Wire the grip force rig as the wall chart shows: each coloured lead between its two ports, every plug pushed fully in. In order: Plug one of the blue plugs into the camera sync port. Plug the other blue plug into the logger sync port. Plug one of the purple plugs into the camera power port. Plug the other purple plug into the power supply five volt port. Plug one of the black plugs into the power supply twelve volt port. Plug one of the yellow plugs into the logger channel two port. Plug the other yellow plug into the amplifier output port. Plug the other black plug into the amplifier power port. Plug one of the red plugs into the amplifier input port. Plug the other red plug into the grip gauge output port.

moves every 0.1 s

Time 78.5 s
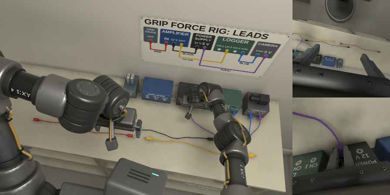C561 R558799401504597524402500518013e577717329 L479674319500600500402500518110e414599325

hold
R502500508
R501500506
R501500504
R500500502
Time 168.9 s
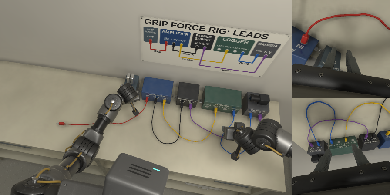C561 R592758353504585553400500508055e641683285 L473793405492595529404500473027e436748325

L463501496500483500500
L462500497500483501500
L461502497500483501500
L462501497500483500500
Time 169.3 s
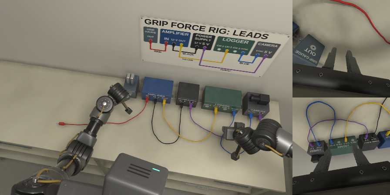C561 R592758353504585553400500508055e641683285 L458793404485595527412500453027e430750323

L461503497500483500500
L461502497500483500500
L461502497500483501500
L462501496500484500500
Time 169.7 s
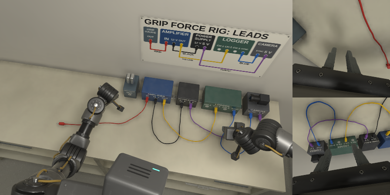C561 R592758353504585553400500508055e641683285 L444794402480595523425500434027e424752320

L463501495500484500500
L464502493500485500500
L465503492500485501500
L464503492500486501500
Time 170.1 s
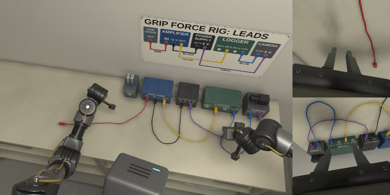C561 R592758353504585553400500508055e641683285 L430795400475595519439500420027e418753318

L465503491500486500500
L464503489500486500500
L466503487500486500500
L466503487500487501500
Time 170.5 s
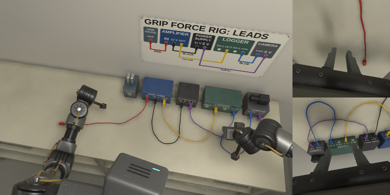C561 R592758353504585553400500508055e641683285 L417796395473595514455500411027e412754314

L466505485500488500500
L466505484500488500500
L466505482500488500500
L466504482500488501500
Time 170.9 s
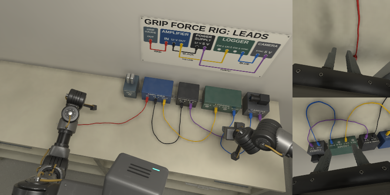C561 R592758353504585553400500508055e641683285 L404798389471595509470500405027e407755309

L467505480500488501500
L467505481500489500500
L471505482500490500500
L476505484500492500500
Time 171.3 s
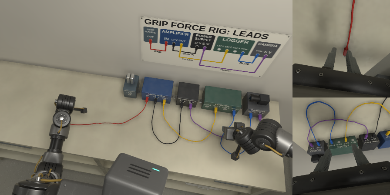C561 R592758353504585553400500508055e641683285 L392799382470595505483500401027e402757303

L482503488500494501500
L487502491500496500500
hold
L498501498
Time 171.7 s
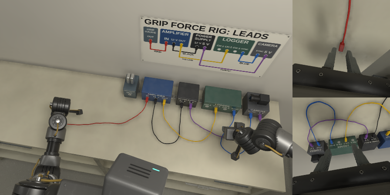C561 R592758353504585553400500508055e641683285 L388800379470595504488500401027e400757300

hold
hold
L499503500
L499506500
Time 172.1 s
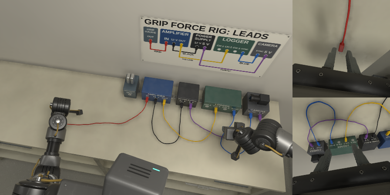C561 R592758353504585553400500508055e641683285 L388801379469595504488500401027e400757300

L498510500
L498511500
L498511500500499500500
L498510500
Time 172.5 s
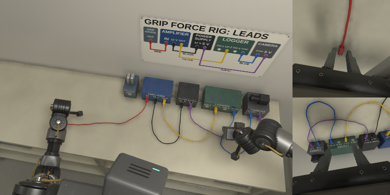C561 R592758353504585553400500508055e641683285 L387805379469595504489500401027e400757300

L499507500
L499505500
L500503500
hold
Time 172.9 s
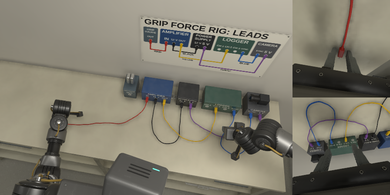C561 R592758353504585553400500508055e641683285 L387807379469595504489500401027e400757300

L500500500
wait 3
L500500500500500500493
hold
hold
L500500500500500500493
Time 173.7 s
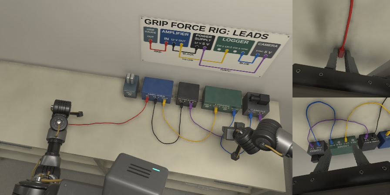C561 R592758353504585553400500508055e641683285 L387807379469595504489500401020e400757300

hold
L500500500500500500495
hold
L500500500500500500495
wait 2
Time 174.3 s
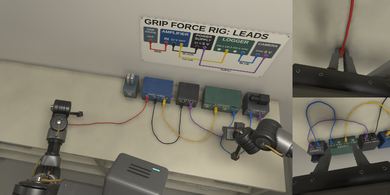C561 R592758353504585553400500508055e641683285 L387807379469595504489500401013e400757300

L503491500500501500500
L506482501500503500500
L512477502500506500500
L516479503499508500500
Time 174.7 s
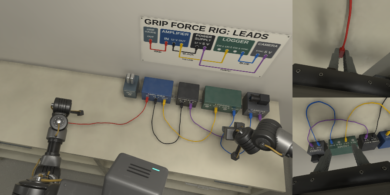C561 R592758353504585553400500508055e641683285 L390801380470595505484500401013e400757300

L520483504499511500500
L522486507500513500500
L525489508500514500500
L527490510500516500500
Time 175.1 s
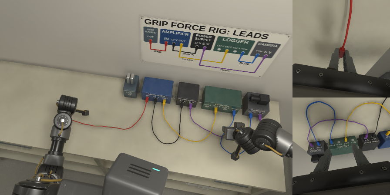C561 R592758353504585553400500508055e641683285 L398796382471595510468500405013e403757301

L529492511500517500500
L530493512500518500500
L531494513500518500500
L531495513500519499500
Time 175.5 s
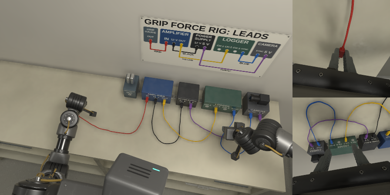C561 R592758353504585553400500508055e641683285 L410793387473595516446499416013e407758304

L531497513500518499500
L532498512500518499500
L533499511500517500500
L534499511501517500500
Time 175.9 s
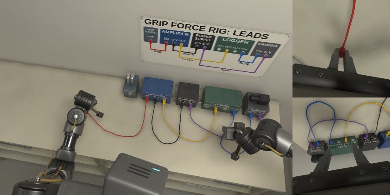C561 R592758353504585553400500508055e641683285 L422792392478595522428500431013e413758307

L536500510500517500500
L538500509500517500500
L539500509500516500500
L540502509500516500500
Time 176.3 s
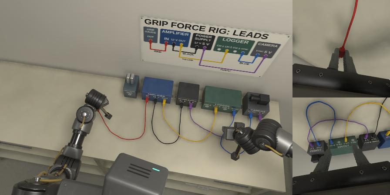C561 R592758353504585553400500508055e641683285 L436792396483595526415499448013e418757310

L539502510500516499500
L540502510500517499500
L539502509500517499500
L539501510501517500500
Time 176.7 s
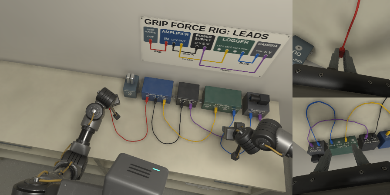C561 R592758353504585553400500508055e641683285 L451793399490595529405500468013e425755314

L536502510501516500500
L533502511500516500500
L530503512500516499500
L528503513500517499500
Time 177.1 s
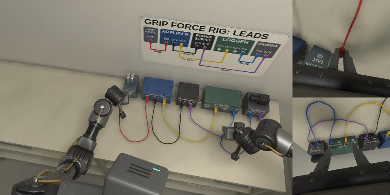C561 R592758353504585553400500508055e641683285 L464794404496595531401500489013e431753318

L525505513500517500500e510489517
L523506513500516500500
L518508512500514500500
L515508511500512499500
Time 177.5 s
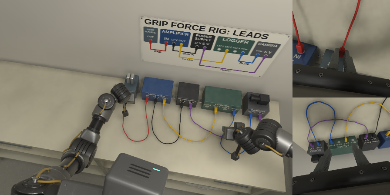C561 R592758353504585553400500508055e641683285 L472797409502595531400500509013e434749325

L510506509500510499500
L508504506500507499500
L504502503500504500500
hold
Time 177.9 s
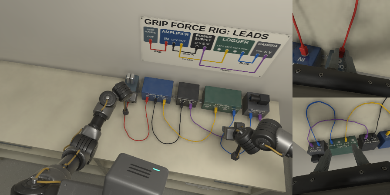C561 R592758353504585553400500508055e641683285 L475799411506595530402500518013e436746328

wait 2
L500500501
L500500503
L500500505
L500499505
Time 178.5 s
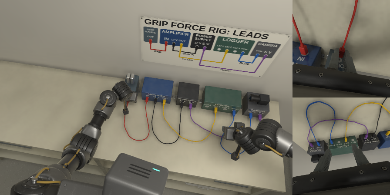C561 R592758353504585553400500508055e641683285 L475799412505595530402500518013e436745329

L500499505
L501499504
L501500504
L501499505
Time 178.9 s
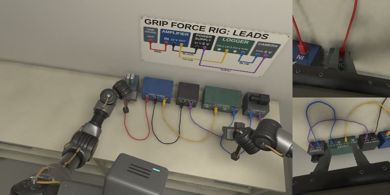C561 R592758353504585553400500508055e641683285 L475799414505595530402500518013e436744330

hold
hold
hold
hold
L500499503
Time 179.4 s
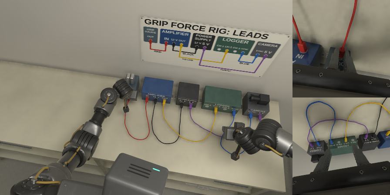C561 R592758353504585553400500508055e641683285 L475799414505595530402500518013e436743331

L500499505
L500499506
L501499507
L501499508
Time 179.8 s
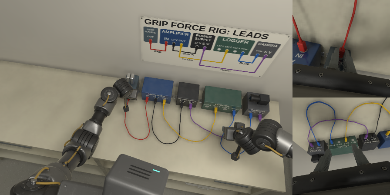C561 R592758353504585553400500508055e641683285 L475799415505595529402500518013e437742332

L501499509
L501499510
L501499510
hold
